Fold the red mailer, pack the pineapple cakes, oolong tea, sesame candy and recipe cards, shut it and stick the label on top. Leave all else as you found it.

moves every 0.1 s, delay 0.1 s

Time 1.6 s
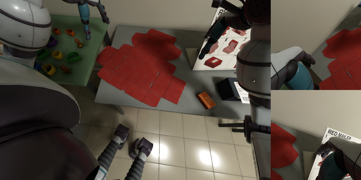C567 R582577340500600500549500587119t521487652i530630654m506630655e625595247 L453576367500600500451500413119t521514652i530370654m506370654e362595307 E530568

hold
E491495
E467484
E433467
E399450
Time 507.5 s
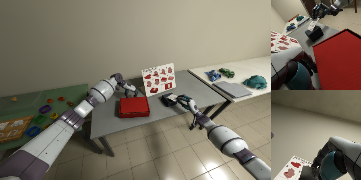C542 R597651389439524576491403524000t521551652i530567654m506568654e640623241 L490666410501600496402500481047t521476653i529408655m506408655e412613312 E500542

R500485500
R500488499
R500493499
hold
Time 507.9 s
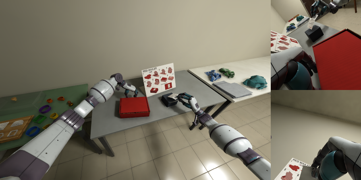C542 R597646389439524576491403523000t521551652i530567654m506568654e642622240 L490666410501600496402500481047t521476653i529408655m506408655e412613312 E500542

hold
Re502497502
R500500501e507490505
Re512484508
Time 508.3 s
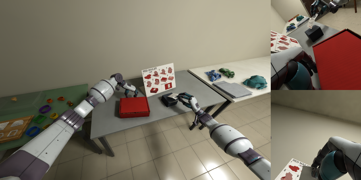C542 R597646389439524576491403523000t521551652i530567654m506568654e642621240 L490666410501600496402500481047t521476653i529408655m506408655e412613312 E500542

Re513481510
Re513480510
R500499500e512480511
Re511481511
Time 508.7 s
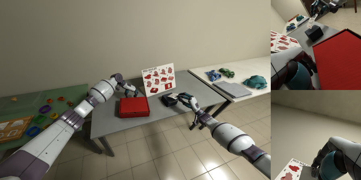C542 R597645390439523576492403523000t521551652i530566654m506568654e648612245 L490665410501600496402500481047t521476653i529408655m506408655e412613312 E500542

Re510482511
Re510482512
R499499499e508484509 Lt500497500i501503500m500503500
R495497497 Lt500495500i501505500m500506500
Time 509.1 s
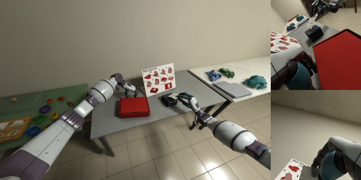C542 R597646389439523576492403523000t521551652i530566654m506568654e651607248 L490666410501600496402500481047t521476653i529408655m506408655e412613312 E500542

R491493496500501500500 Lt500495500i500505500
R488494494499502500500 Lt500498500i500501500m500501500
R487493495500503501500 Lt500492498i500505499m500502499
R486492495500502501500 Lt500499500i500501500m500501500
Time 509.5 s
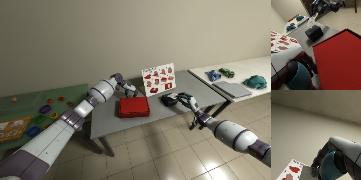C542 R594644388440524577492403524000t521551652i530566654m506568654e653604248 L490666410501600496402500481038t522471653i530413655m506414655e412613312 E500542

R483494494500502501500 Lt500496499i500503499m500503499
R481495493500502501500 Lt500503501i500499501m500500501
R478497493500503501500e498506493 Lm500499500
R475497493500503501500 Lm500499500
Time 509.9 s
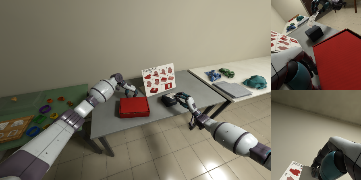C542 R588641386443523579494403524000t521551652i530566654m506568654e653605244 L490666410501600496402500481032t522468653i530416654m506415654e412613312 E500542

R473496493500503502500 L500499500
R472497492500503502500 L500498501
R473498491500503501500 L500497502
R473498491500503501500 L500496502
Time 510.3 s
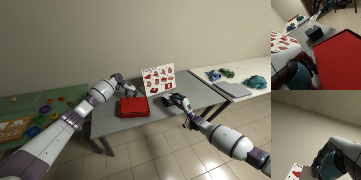C542 R577640383446522581497403525000t521551652i530566654m506568654e651610241 L490665410501600496402500481036t521470653i530414655m506414654e412613312 E500542

R473498491500503501500e491514492 L500495502
R472498492500503501500 L500493503
R472497492500504501500 L500491503
R471498492500504501500 L501491502
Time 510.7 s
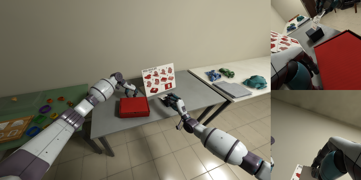C542 R566639380449522583499403525000t521551652i530566654m506568654e647616238 L490663411501600496402500481036t521470653i530414655m506414654e412612313 E500542

R471498492500503502500e485520493 L501491501
R471498493500503502500 L502490501
R471499493500503501500 L502490500
R470501494500504501500 L503489500501499500500
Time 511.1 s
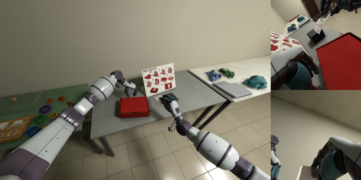C542 R554638376453521586503403526000t521551652i530566654m506568654e641624234 L490659412501600496402500481036t521470653i530414655m506414654e412611314 E500542

R469501497500504501500 L503489500
R467503498499504502500 L503491500
R466503499499504502500e468526497 L503490500
R467503499500504502500 L503491499
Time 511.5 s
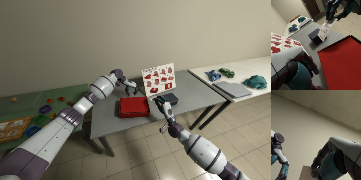C542 R542638375458521588506404526000t521551652i530566654m506568654e629635231 L492655412501600497402500480036t521470653i530414655m506414654e411610315 E500542

R467502499500504501500 L503492498
R466502499499504501500 L503494498
R466501499500504501500 L504495498
R467501498500504501500 L505496497501499500500
